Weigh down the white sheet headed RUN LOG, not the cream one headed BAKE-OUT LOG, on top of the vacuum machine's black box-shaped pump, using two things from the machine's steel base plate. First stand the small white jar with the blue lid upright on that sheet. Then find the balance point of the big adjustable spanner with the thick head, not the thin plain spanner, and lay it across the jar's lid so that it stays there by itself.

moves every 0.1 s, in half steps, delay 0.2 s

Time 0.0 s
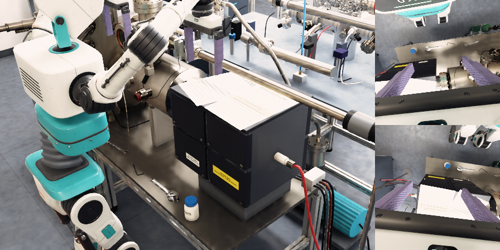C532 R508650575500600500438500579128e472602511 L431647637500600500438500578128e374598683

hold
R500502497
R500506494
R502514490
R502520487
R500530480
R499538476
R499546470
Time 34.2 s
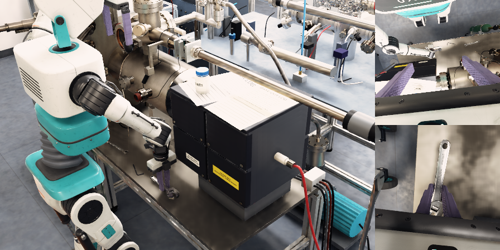C532 R458828636500600500578500562022e464714578 L431647637500600500438500578128e374598683

hold
hold
hold
R499496499
R499494499
R501490499
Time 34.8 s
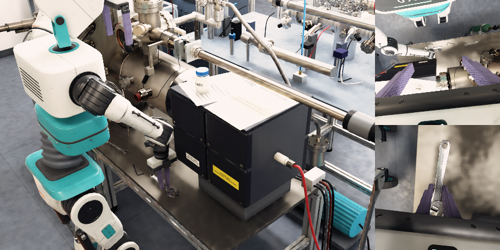C532 R459827636500600500578500562022e465713577 L431647637500600500438500578128e374598683

R500486497
R502482496
R503478494
R502474493
R503470492
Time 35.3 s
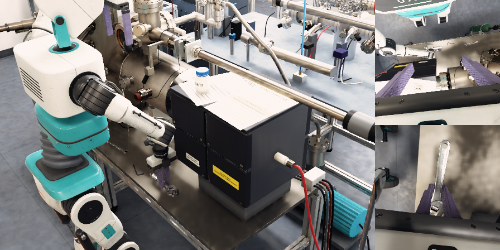C532 R458824636500600500578500562022e468712576 L431647637500600500438500578128e374598683

R504466490e529482486
R506460492e530480488
R506456492e530480485
R503452489e530480482
R505450487e532478481
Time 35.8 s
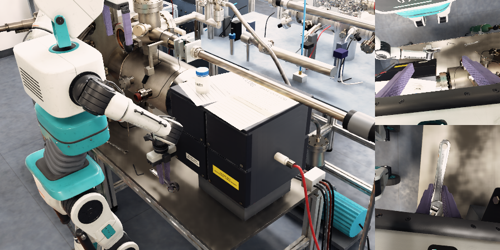C532 R460815633500600500578500562022e475708571 L431647637500600500438500578128e374598684

R506446486
R505440482
R503434480
R506432480
R510430482e530466479
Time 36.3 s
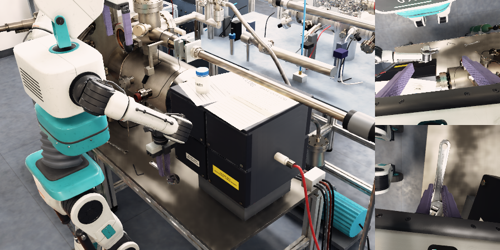C532 R461801630500600500578500562022e484702565 L431647637500600500438500578128e374598683

R512432480e530462479
R513432479e526464478
R515430478e525466474
R516428476e525464474
R516428473e523464469
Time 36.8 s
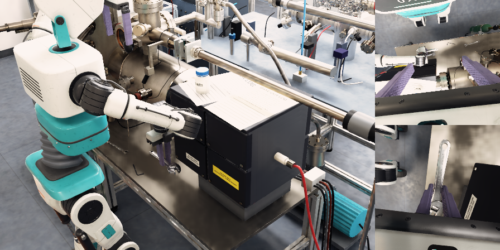C532 R464782624500600500578500562022e492693558 L431647637500600500438500578128e374598683

R518428472e520462466
R518430472e519460468
R518430472
R519432474
R520434475
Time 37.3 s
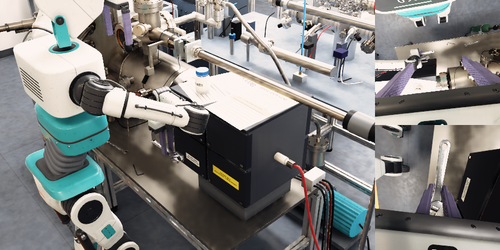C532 R468763617500600500578500562022e498683549 L431647637500600500438500578128e374598683

R517436478
R513436479
R512434480
R509430483
R506428489e507460490
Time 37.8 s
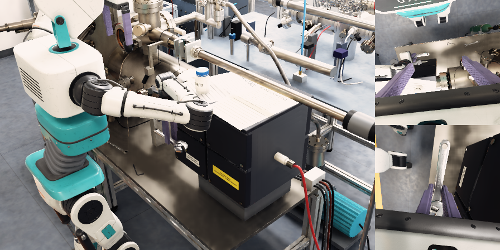C532 R473745610500600500578500562022e501674540 L431647637500600500438500578128e374598683

R506428492
R507428496
R510428499
R511428500
R508428500
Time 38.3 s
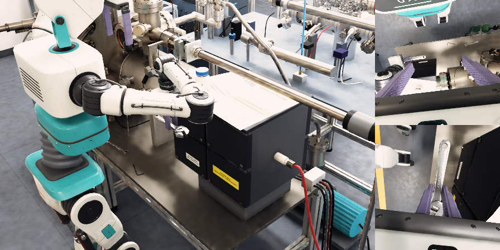C532 R475725607500600500578500562022e502665537 L431647637500600500438500578128e374598683

R508428503e503458509
R510428507e500442508
R511430512e497430508
R511434514e494430506
R514436517e490428507
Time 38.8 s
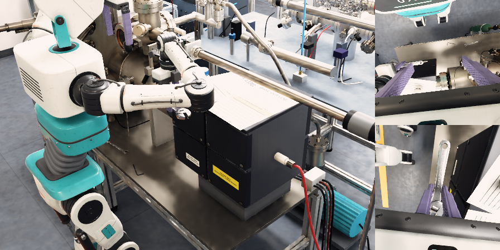C532 R478706608500600500578500562022e503654539 L431647637500600500438500578128e374598683

R518438522e488434511
R523438533e487442524
R526442542e485448534
R529448550e485458542
R533454554e483462546
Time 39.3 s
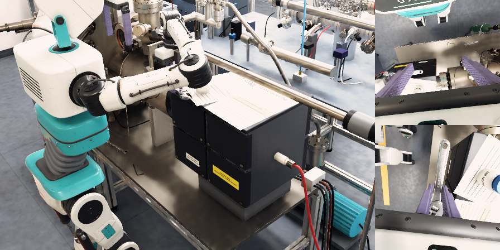C532 R482688614500600500578500562022e500636542 L431647637500600500438500578128e374598683

R537470556e483466546
R537484556e486480546
R536492554e488492551
R533492554
R531494553
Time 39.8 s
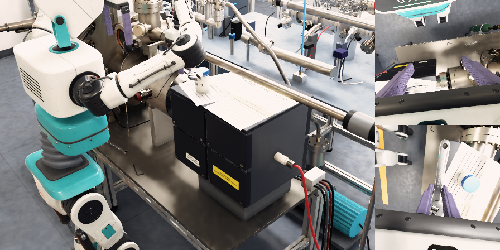C532 R491678628499600500578501562022e496626555 L431647637500600501438500578128e374598683

R530496549
R529498542
R525500534
R518502527
R514504523
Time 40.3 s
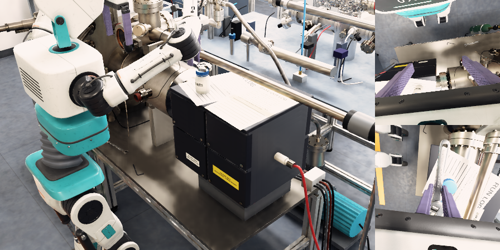C532 R500677642500600500578501562022e492627569 L431647637500600500438500578128e374598683

R511510517
R507514513
R505514509
R507512507
R506510506
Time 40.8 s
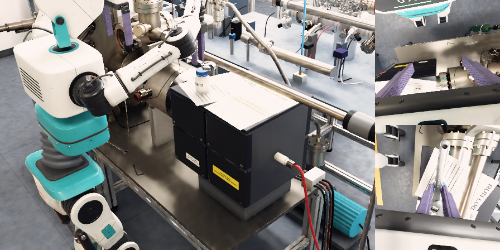C532 R503680648500600500578500562022e490629576 L431647637500600500438500578128e374598683

R503506503
hold
R500498500
hold
hold
